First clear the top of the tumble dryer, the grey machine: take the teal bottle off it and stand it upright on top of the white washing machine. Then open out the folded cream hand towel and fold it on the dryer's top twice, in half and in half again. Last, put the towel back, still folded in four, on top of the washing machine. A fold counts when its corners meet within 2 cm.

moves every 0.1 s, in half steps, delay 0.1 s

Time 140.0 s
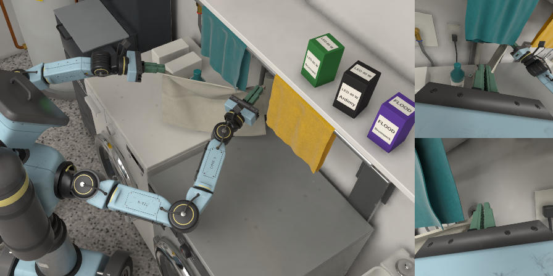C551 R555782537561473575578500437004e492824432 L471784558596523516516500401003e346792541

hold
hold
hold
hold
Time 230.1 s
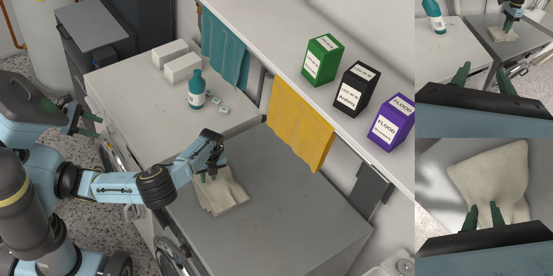C551 R511850485500600500595500532028e473772425 L413825520588547498494507400058e313839558

R500528500
R500518500
R500506500502500499497
R500502500500500500496
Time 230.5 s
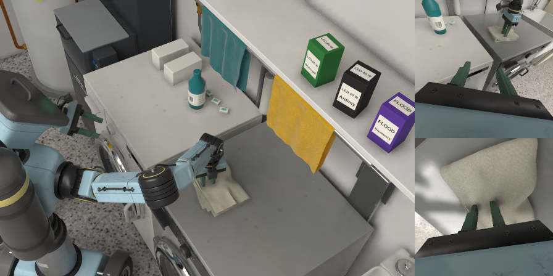C551 R512855485500600500595500532028e475773426 L413825520588547498494507400058e313839558

hold
R500502500500500500503
hold
hold
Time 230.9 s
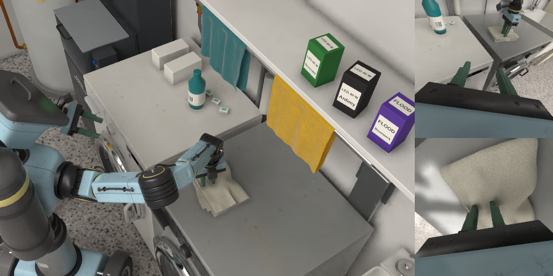C551 R512854485500600500595500532027e475773426 L413825520588547498494507400058e313839558

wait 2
R500504500
hold
R500504500
R500504500
R500506500
hold
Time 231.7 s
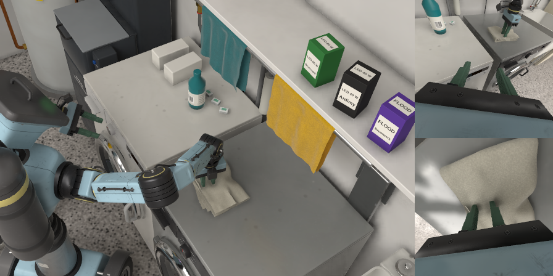C551 R512855485500600500595500532027e475773426 L413825520588547498494507400058e313839558

hold
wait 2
R500506500500500500490
R500506500500500500490
R500504500501500502490
